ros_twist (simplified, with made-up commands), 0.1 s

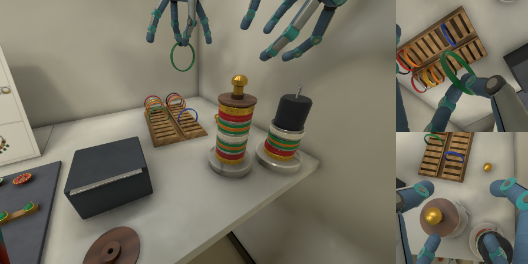R 475 125 1062, 17 62 -77, 44 -74 -50, 79, tips 0 -46 123, 46 0 123, 0 46 123, -46 0 123. L 480 318 1059, -3 2 -100, -31 -95 -1, 2, tips 0 7 123, 80 0 119, 0 -8 124, -80 0 119. Base. Head 34 31. Camera 151 51 1065, 70 48 -52, 56 -83 0

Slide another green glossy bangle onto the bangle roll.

right_twist: {linear: {x: -0.034, y: 0.084, z: 0.029}, angular: {x: 0.66, y: -0.23, z: 0.11}}
right_gripper: {position: 0.079}
right_thumb: {thumb_x: 0.000, thumb_y: 0.000, thumb_z: 0.000}
right_index: {index_x: 0.000, index_y: 0.000, index_z: 0.000}
right_middle: {middle_x: 0.000, middle_y: 0.000, middle_z: 0.000}
right_ring: {ring_x: 0.000, ring_y: 0.000, ring_z: 0.000}
left_twist: {linear: {x: -0.083, y: -0.083, z: 0.164}, angular: {x: -0.02, y: -0.09, z: 0.41}}
left_gripper: {position: 0.000}
left_thumb: {thumb_x: 0.000, thumb_y: 0.000, thumb_z: 0.000}
left_index: {index_x: 0.000, index_y: 0.000, index_z: 0.000}
left_middle: {middle_x: 0.000, middle_y: 0.000, middle_z: 0.000}
left_ring: {ring_x: 0.000, ring_y: 0.000, ring_z: 0.000}
cmd_vel: {linear: {x: 0.000, y: 0.000}, angular: {z: 0.00}}
head: {pan: 0.00, tilt: 0.00}
